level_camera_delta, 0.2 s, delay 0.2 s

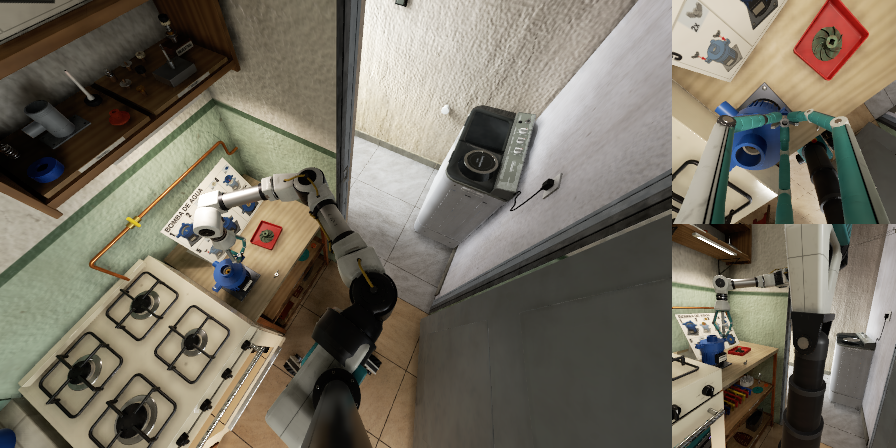R -412 1020 377, 1 100 0, 98 -1 -22, 11, tips 0 -10 199, 9 7 199, -12 8 199. Base. Camera 1983, 0 89 46, 100 0 0

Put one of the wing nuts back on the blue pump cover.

R499500501500542501489t499508497i486498495m515486493 B500500500
